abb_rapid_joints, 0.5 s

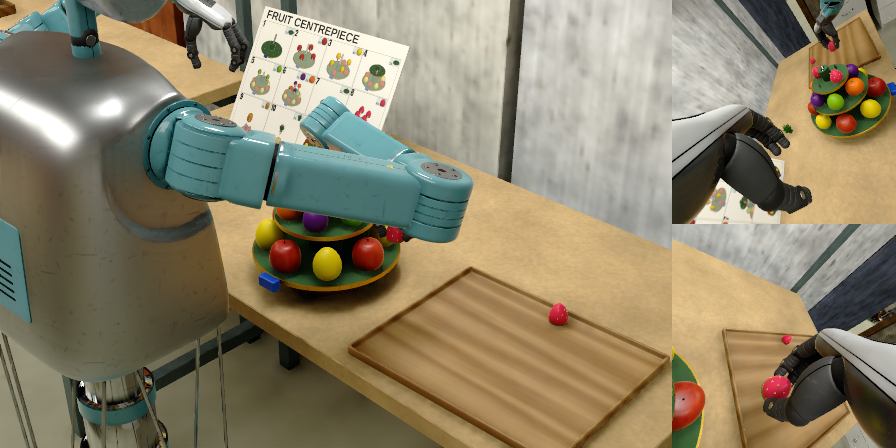R joints 72 46 -83 126 43 -114 122, 417 -240 1030, 0 0 -100, 64 -77 0, 25, tips 15 27 124, 21 68 125, 4 66 125. L joints 65 54 -36 107 90 -87 -13, 459 238 1184, 0 0 -100, -53 85 0, 55, tips 15 -12 124, 21 -81 125, 4 -82 125. Torso joints 404. Base. Camera -697 -1176 1897, 62 60 -51, 69 -73 -2
T_ROB_R: MoveAbsJ [72.3,46.0,-83.0,126.3,42.5,-113.8,122.0], vmax, fine, tool0;
T_ROB_R: g_MoveTo 25.0;
T_ROB_R: Set_thumb [15.1,27.0,124.2];
T_ROB_R: Set_index [21.5,68.3,125.4];
T_ROB_R: Set_middle [3.6,65.7,125.2];
T_ROB_L: MoveAbsJ [64.8,53.6,-36.0,106.9,90.0,-87.0,-13.0], vmax, fine, tool0;
T_ROB_L: g_MoveTo 55.3;
T_ROB_L: Set_thumb [15.3,-11.5,124.2];
T_ROB_L: Set_index [20.7,-81.5,125.1];
T_ROB_L: Set_middle [3.6,-82.1,125.4];
Set_torso [404.2];
Set_base [0.0,0.0,0.0];

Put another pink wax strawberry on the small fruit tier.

T_ROB_R: MoveAbsJ [97.2,30.2,-94.3,122.0,67.0,-114.7,137.0], vmax, fine, tool0;
T_ROB_R: g_MoveTo 10.2;
T_ROB_R: Set_thumb [16.1,40.0,121.2];
T_ROB_R: Set_index [20.4,59.3,123.4];
T_ROB_R: Set_middle [4.6,61.6,124.2];
T_ROB_L: MoveAbsJ [64.9,53.7,-35.8,106.8,90.1,-87.1,-12.9], vmax, fine, tool0;
T_ROB_L: g_MoveTo 55.4;
T_ROB_L: Set_thumb [14.6,-11.8,124.1];
T_ROB_L: Set_index [20.7,-81.2,125.0];
T_ROB_L: Set_middle [3.7,-81.3,125.3];
Set_torso [402.7];
Set_base [0.0,0.1,0.0];
